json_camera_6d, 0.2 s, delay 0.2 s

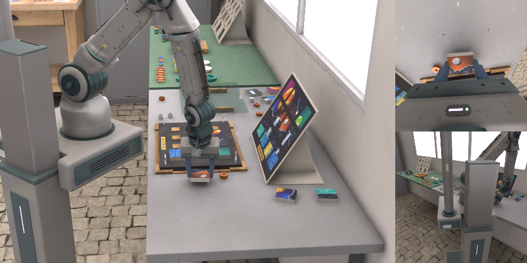R 8 125 1635, 1 80 60, -100 -1 3, 55. Base. Camera 822, 0 -91 -41
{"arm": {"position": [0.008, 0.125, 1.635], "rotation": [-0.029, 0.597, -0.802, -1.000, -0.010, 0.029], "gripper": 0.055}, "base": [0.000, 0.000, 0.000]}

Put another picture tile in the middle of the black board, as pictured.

{"arm": {"position": [0.005, 0.068, 1.647], "rotation": [0.227, 0.582, -0.781, -0.973, 0.097, -0.210], "gripper": 0.045}, "base": [0.000, 0.000, 0.001]}
